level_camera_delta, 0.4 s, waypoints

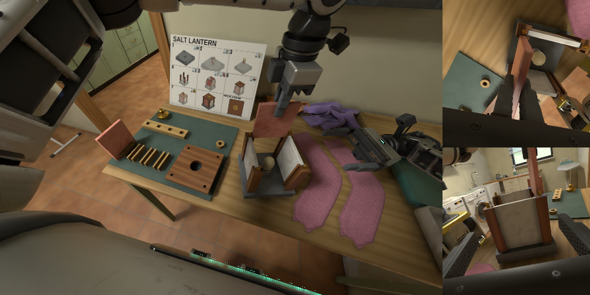R 326 327 253, -100 1 -4, -4 0 100, 110. L 141 230 299, 0 100 0, 5 0 -100, 10. Base. Head 14 52. Camera 469, 0 79 62, 100 0 0

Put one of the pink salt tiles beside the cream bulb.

R500500500 L500558500500500500490 B500500500
